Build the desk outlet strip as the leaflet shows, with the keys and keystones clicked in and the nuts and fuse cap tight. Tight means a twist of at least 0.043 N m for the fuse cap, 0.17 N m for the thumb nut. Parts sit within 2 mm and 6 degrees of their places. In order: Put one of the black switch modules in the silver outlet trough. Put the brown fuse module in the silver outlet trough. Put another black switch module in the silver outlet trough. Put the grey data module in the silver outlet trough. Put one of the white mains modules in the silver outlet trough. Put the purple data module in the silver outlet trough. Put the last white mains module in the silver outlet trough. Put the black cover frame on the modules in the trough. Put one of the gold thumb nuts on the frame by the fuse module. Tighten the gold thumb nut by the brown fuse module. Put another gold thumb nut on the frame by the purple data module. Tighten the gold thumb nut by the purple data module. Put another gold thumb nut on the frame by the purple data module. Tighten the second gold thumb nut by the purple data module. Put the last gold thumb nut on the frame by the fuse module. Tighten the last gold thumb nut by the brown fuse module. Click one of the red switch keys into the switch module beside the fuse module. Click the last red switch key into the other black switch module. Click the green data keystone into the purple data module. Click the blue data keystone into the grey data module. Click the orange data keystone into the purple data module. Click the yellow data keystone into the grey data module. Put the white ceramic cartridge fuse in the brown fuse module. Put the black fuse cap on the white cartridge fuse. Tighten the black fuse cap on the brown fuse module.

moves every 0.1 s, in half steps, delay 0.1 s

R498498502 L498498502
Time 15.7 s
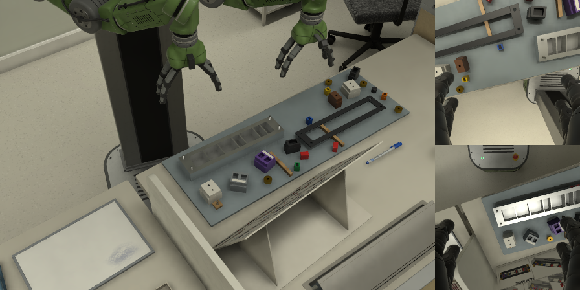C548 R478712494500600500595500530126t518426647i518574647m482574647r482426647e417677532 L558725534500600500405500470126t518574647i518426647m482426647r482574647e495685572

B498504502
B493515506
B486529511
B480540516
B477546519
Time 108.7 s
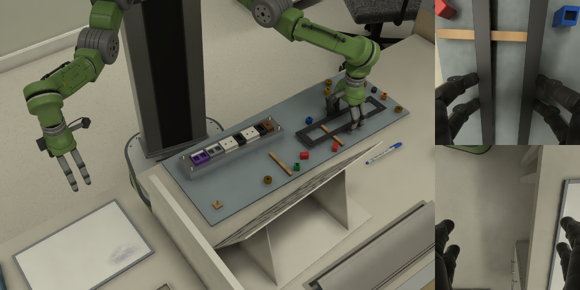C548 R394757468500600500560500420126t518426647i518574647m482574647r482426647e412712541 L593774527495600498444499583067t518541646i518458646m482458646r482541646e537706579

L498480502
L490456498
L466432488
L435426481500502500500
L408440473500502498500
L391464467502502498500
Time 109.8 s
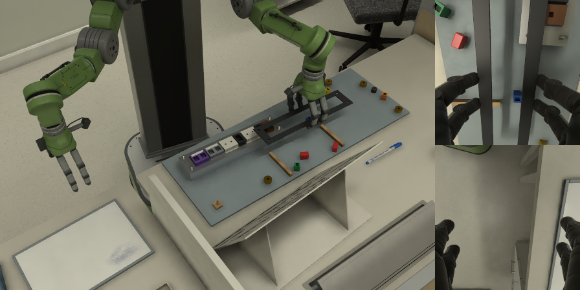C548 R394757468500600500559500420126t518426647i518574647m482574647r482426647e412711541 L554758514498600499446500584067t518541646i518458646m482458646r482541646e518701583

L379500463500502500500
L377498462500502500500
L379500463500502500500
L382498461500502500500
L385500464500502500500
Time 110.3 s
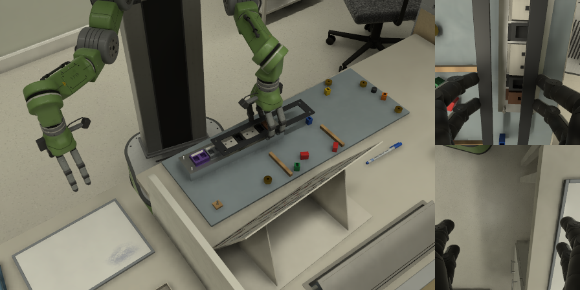C548 R394757468500600500559500420126t518426647i518574647m482574647r482426647e412711541 L524759504500600500448500585067t518541646i518458646m482458646r482541646e512699580

L408508473500502500500
L436516482
L467514491
hold
hold
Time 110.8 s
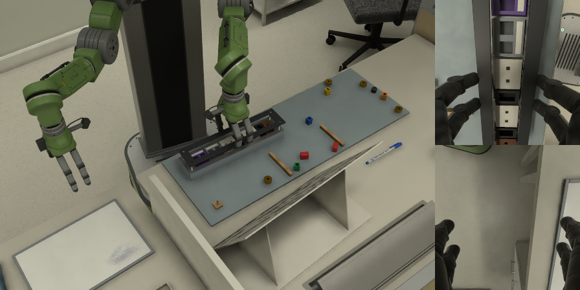C548 R394758468500600500560500420126t518426647i518574647m482574647r482426647e412711541 L506761499501600500448500586067t518541646i518458646m482458646r482541646e508699576

hold
hold
hold
L500502502
L502504502502500502500
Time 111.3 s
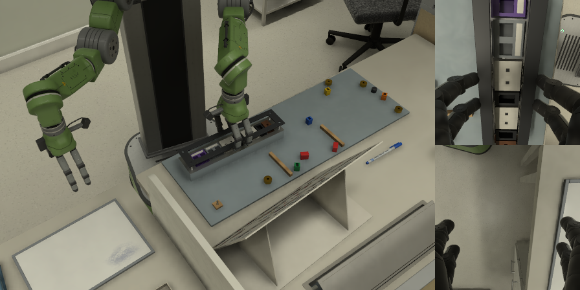C548 R394757468500600500559500420126t518426647i518574647m482574647r482426647e412711541 L506761499500600500448500586067t518541646i518458646m482458646r482541646e508699576

L502506502
L502508502
L499510504
L499508504
L502508502
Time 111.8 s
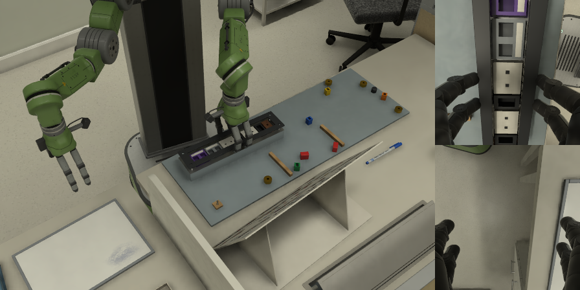C548 R394757468500600500559500420126t518426647i518574647m482574647r482426647e412711541 L506763499499600501448499586067t518541646i518458646m482458646r482541646e508700576

L502508502
L502508502
L500508502
L500508502
L500510502
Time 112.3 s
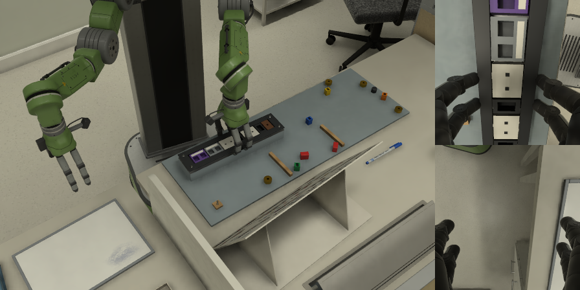C548 R394757468500600500560500420126t518426647i518574647m482574647r482426647e412711541 L506766499499600501448499586067t518541646i518458646m482458646r482541646e508701576

L502510502
L502508502
hold
L500500502
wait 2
Lt500494499i500510499m500510499r500490499
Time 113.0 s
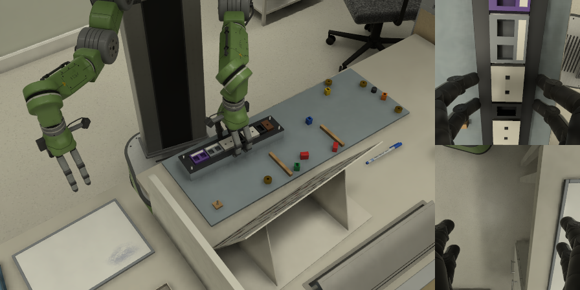C548 R394757468500600500560500420126t518426647i518574647m482574647r482426647e412711541 L506768499499600501448499586068t518542646i518458646m482458646r482541646e508702575

L500498502t500501500i500501500m500501500r500499500
L500496502i500499500m500499500r500501500
L502492502t500501500i500498500m500498500r500501500
L502472502t500502500i500498500m500498500r500502500
L507452497500500498500t500503500i500498500m500498500r500503500
L532456468501500496500t500504500i500497500m500497500r500504500
L564476436504498493500t500497500i500503500m500503500r500497500
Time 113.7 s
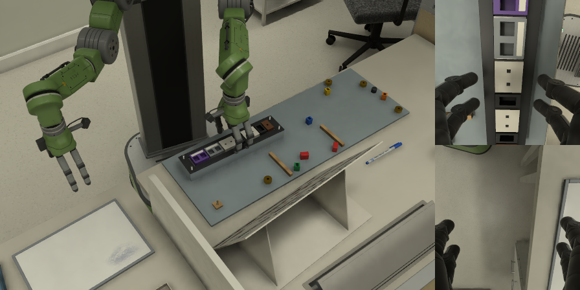C548 R394757468500600500559500420126t518426647i518574647m482574647r482426647e412711541 L509761496501600501449500586075t518545646i518455646m482455646r482545647e509699573

L584494416507498489500t500490500i500510500m500510500r500490500
L590506410507498487500t500488500i500512500m500512500r500488500
L590514410505498487500t500488500i500512500m500512500r500488500
L584518418503500488500t500488500i500512500m500512500r500488500
L557528447500500492500t500488500i500512500m500512500r500488500
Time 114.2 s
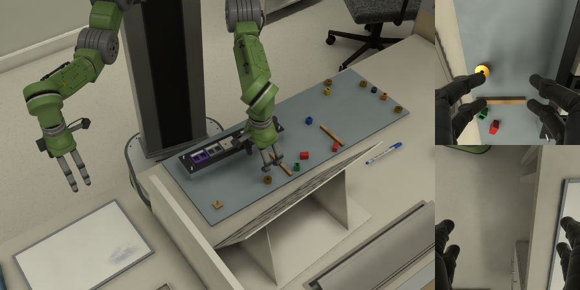C548 R394758468500600500560500420126t518426647i518574647m482574647r482426647e412711542 L531763474509599508447498585046t518530647i518468646m482468647r482531647e516692546

L528538478t500499500i500501500m500502500r500498500
L509530498t500491498i500514497m500514497r500486497
L504512501t500498500i500502500m500502500r500498500
Lt500496500i500504500m500504500r500496500
Lt500494499i500509498m500509498r500490498
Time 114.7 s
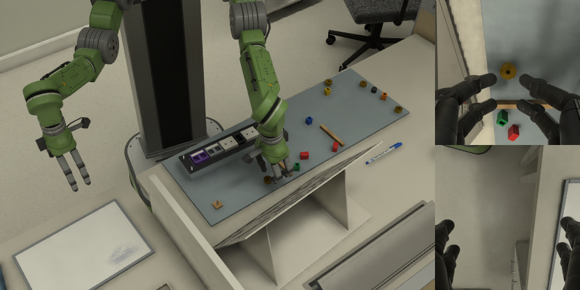C548 R394757468500600500559500420126t518426647i518574647m482574647r482426647e412711542 L534768471511599507447500585028t518522646i518478646m482478646r482521646e517693542

L500500502t500500501i500500501m500500501r500500501
L498506502500500498500t500493498i500509497m500510497r500490497
L496512501t500503501i500496502m500496502r500506502
L498516502r500505501
L500518502m500494502
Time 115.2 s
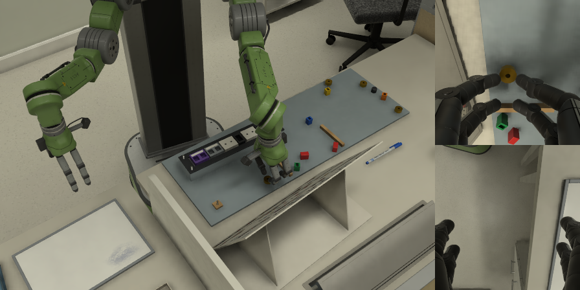C548 R394757468500600500559500420126t518426647i518574647m482574647r482426647e412711542 L534770471512599507447500585022t518520646i518481646m482482646r482518646e517694542

L500518502
L502512502
hold
hold
L500498502
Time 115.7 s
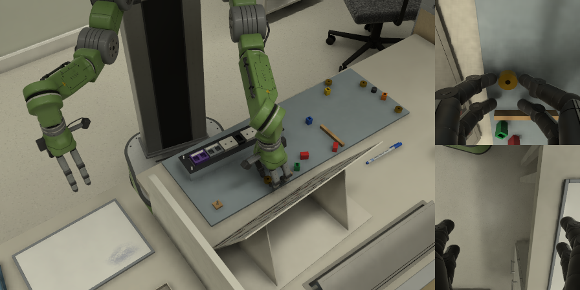C548 R394757468500600500559500420126t518426647i518574647m482574647r482426647e412711542 L534773471512599508447500585026t518521647i518479647m482479647r482521647e517694541

Lt500497500i500503500m500503500r500497500
Lt500495500i500505500m500505500r500495500
Li500506500m500505500
Lt500499500i500502500m500501500r500499500
Lt500496498i500506497m500505498r500495498
Lt500492497i500512495m500510496r500490496
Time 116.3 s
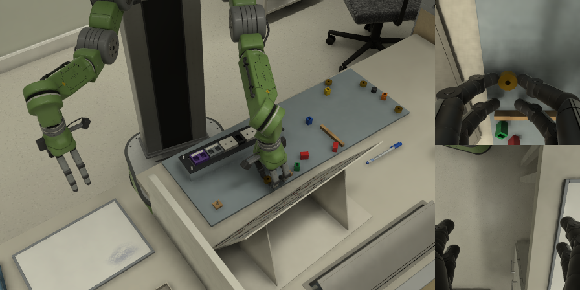C548 R394757468500600500559500420126t518426647i518574647m482574647r482426647e412711542 L534773471512599507447500585021t518518647i518482647m482483647r482517647e517694541

Lt500490496i500515494m500513495r500487495
Lt500490496m500510496
Lt500488496i500516494m500508497r500493497
L502500502r500495498
hold
Li500517494m500505498r500495498
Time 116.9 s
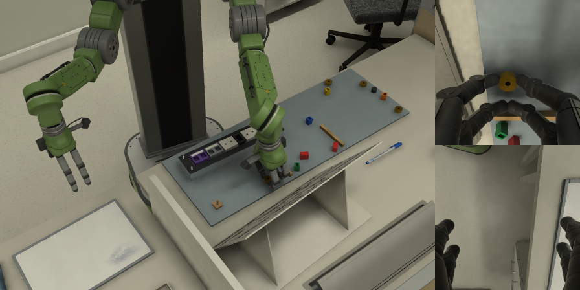C548 R394757468500600500559500420126t518426647i518574647m482574647r482426647e412711542 L534774471512599507447500585017t518516646i518484646m482494642r482507642e517695541

hold
L501496504
L501480504500498500500
L502462511500496500500
Re500498498 L508442530500490500500e501510533
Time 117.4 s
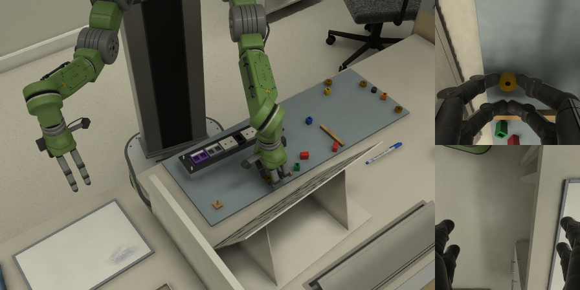C548 R394758468500600500559500420126t518426647i518574647m482574647r482426647e412711542 L534772471512599507447500585017t518517646i518484646m482494642r482507642e517694542

L512434558500486500500
L518442584500482500500
L522462601502478500500
L526482610502476500500
L528492611502474500500
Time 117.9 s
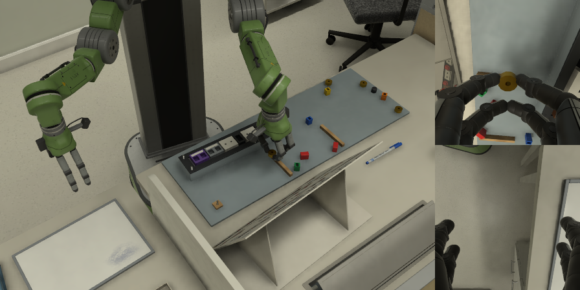C548 R394757468500600500559500420126t518426647i518574647m482574647r482426647e412711542 L537759486511599508436501577017t518517646i518484646m482494643r482507642e517697558

L528496611504476501500
L525498606504480501500
L520504586504486501500
L515508561502492500500
L509506533502496500500
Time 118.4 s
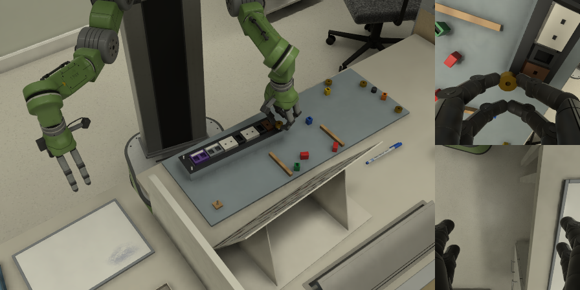C548 R394757468500600500559500420126t518426647i518574647m482574647r482426647e412711541 L543758512509599510423501564017t518517646i518484646m482494643r482507642e515699580

hold
hold
hold
L500500502
L498500500502500498500
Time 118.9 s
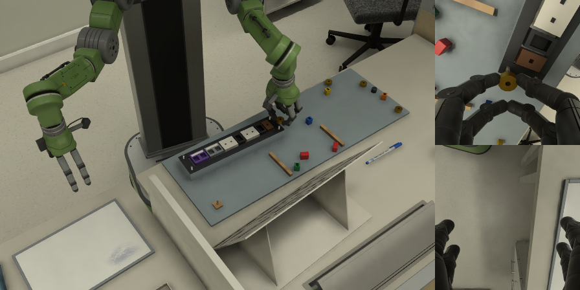C548 R394758468500600500560500420126t518426647i518574647m482574647r482426647e412711541 L544759516509599511422500563017t518517646i518484646m482494643r482507642e515699583

L496502499505500497500
L496504499
L498508500
L500508500
L500508502
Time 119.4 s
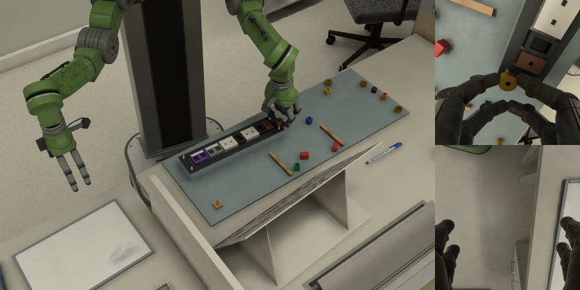C548 R394757468500600500559500420126t518426647i518574647m482574647r482426647e412711541 L543760515510599513422500563017t518517646i518484646m482494643r482507642e515699581

L500508502
L500510502
L502510502
L502508502
L500506502
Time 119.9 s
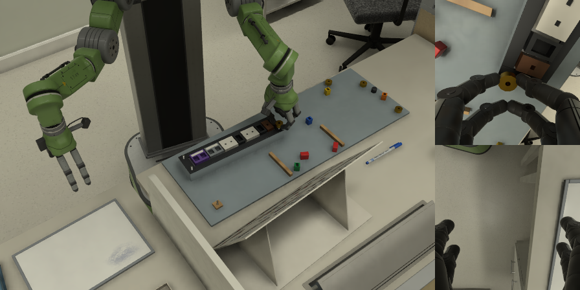C548 R394757468500600500559500420126t518426647i518574647m482574647r482426647e412711541 L543762515510599513422500563017t518516646i518484646m482494643r482507642e515700581

hold
Li500515495m500504499r500496499
hold
L502500502500506500500t500493497i500511496m500503499r500497499
L505500503498534502500t500498499i500504499m500501499r500499499
L510500500495570503500t500499500i500501500
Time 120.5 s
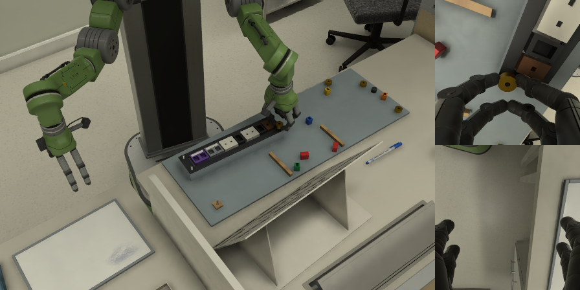C548 R394757468500600500559500420126t518426647i518574647m482574647r482426647e412711541 L543763515510599513423500564016t518516646i518484647m482494643r482507643e515700581

L509500496497600503500t500499500
L508500492500616502500r500499500
L505500487500624500500m500501500
L503500486498626498500
L499500485498626498500
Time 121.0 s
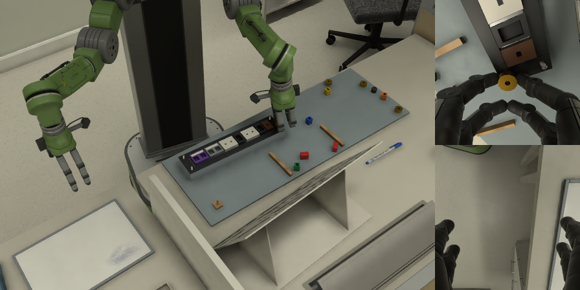C548 R394757468500600500559500420126t518426647i518574647m482574647r482426647e412711541 L545763512513599499508500600019t519518647i518482647m482493643r482508643e514707587

L495500487498624500500t499500499i500499499m500498500r500502500
L492500490500610500500t499501499i500498499m500497500r500503500
L491500494500584500500i500498499
L498498500500512500500t500501499
L506498508500436500500
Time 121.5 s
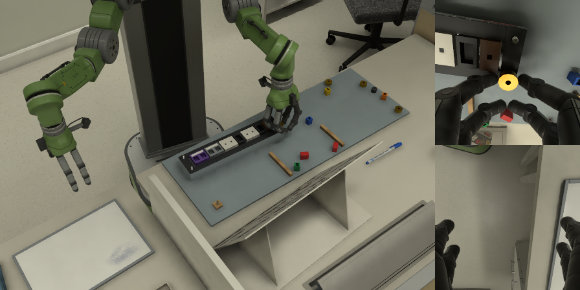C548 R394757468500600500560500420126t518426647i518574647m482574647r482426647e412711541 L543763509507599488583501555023t518520646i518481646m482491643r482510643e514711589

L510498512500390500500
L507500516500378500500
Re500498500 L504498517500376500500t500499500m500495501r500505501e504502484
L502498519500374500500t500499501m500493502r500506502
L498498516500374500500m500493502r500506502
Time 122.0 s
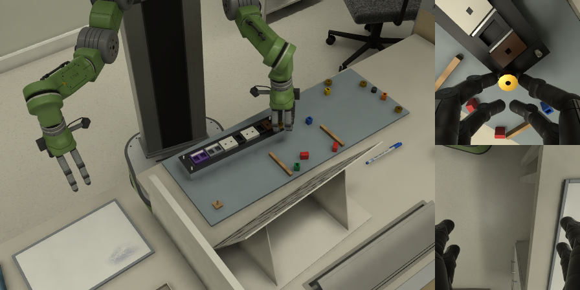C548 R394758468500600500559500420126t518426647i518574647m482574647r482426647e412711542 L545763513514599499501501600023t518520646i518480646m482488644r482512644e514708586

L495498515500374500500i500502501m500497503r500502503
Re500498500 L490500516500378502500t500496500i500504500m500500502e506480483
L491498512500398500500t500498500i500501500m500499501r500501501e505490487
Re500496500 L499500504500476500500t500494498i500508497m500507497r500493497e503506495
L507500497500558500500t501490496i500516494m500514494r500486494
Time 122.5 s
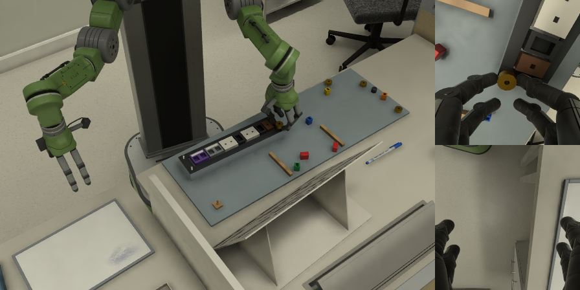C548 R394757468500600500560500420126t518426647i518574647m482574647r482426647e412710542 L543763516508599511418500557021t518517647i518481647m482484647r482516647e515704583

L508500492500608500500t501487494i500520492m500518492r500482492
L507500489500622500500m500512494r500488494
L505498487498626500500t500486495i500520492m500509496r500491496
L501498486498626500500
L497498485500626500500
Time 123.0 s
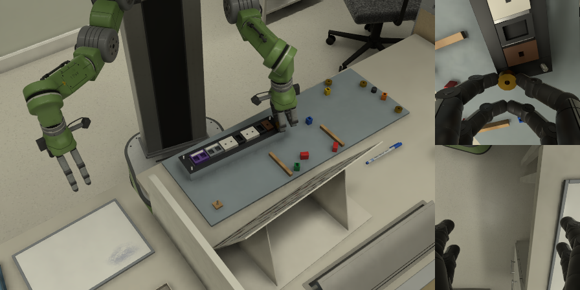C548 R394757468500600500560500420126t518426647i518574647m482574647r482426647e412710542 L545763513514599499500501600017t519516646i518483646m482494642r482506642e514711587

L493500486500624498500t500490496i500515494m500506497r500494497
L490500488498622500500t500496498i500505498m500502499r500498499
L490498492498602500500t500500499i500499500m500499500r500501500
L496500499500526500500t500501500i500498500m500499500r500501500
L505500505500442500500t500501500i500498500m500498500r500502500
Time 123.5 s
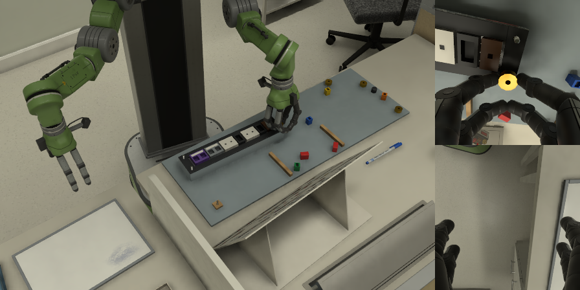C548 R394757468500600500560500420126t518426647i518574647m482574647r482426647e412710542 L544763509508599488583501556020t519518646i518482646m482493643r482507643e514715588

L510500512500392500500i500498500
L507498516500378500500i500499500
L504498517500374500500i500501500
L502498517500374500500t500499499
L498500518500374502500
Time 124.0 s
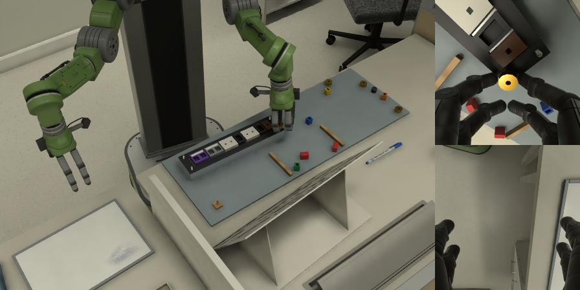C548 R394757468500600500559500420126t518426647i518574647m482574647r482426647e412710542 L545763512514599498512500599023t519519646i518480646m482491643r482508643e514710587

L494498517500376502500t499500500i500502500m500493504r500507504
L493498515500378500500t500499500i500503499m500495503r500505503e506474483
L493498513500398500500t500494499i500511497m500503500r500496500e505486485
Re500496500 L497500503500474500500t500488496i500518493m500514494r500486494e501506496
L505500497500558500500t500487495i500518493m500516493r500484493
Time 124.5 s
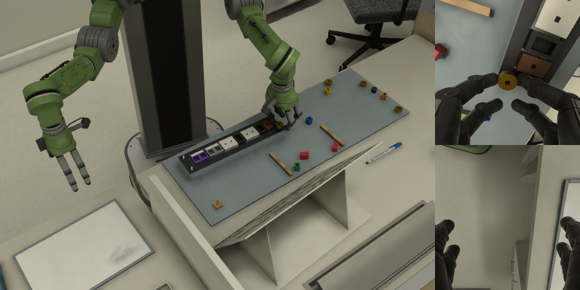C548 R394757468500600500560500420126t518426647i518574647m482574647r482426647e412710542 L544763516508599511418500557019t519517646i518483646m482489645r482510645e515704583

L508500492500608500500t500487495i500520492m500513494r500487494
L507500489500622500500
L505500487498626500500
L501500486498626500500i500519493m500510496r500490496
L497500487500626498500
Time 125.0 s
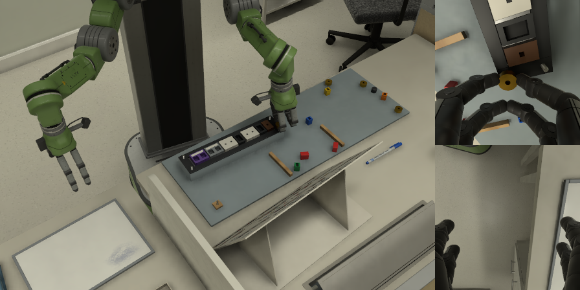C548 R394757468500600500559500420126t518426647i518574647m482574647r482426647e412710542 L545763513513599499499501600017t519517646i518484646m482494643r482505643e514711587

L495500487500626498500t500491497i500513495m500507497r500493497
L490500488500622500500t500497499i500505499m500503499r500497499
L490500492498610500500t500501500i500499500m500500499r500500499
L493500496498570500500m500499500r500501500
Lt500501500i500498500m500498500r500502500
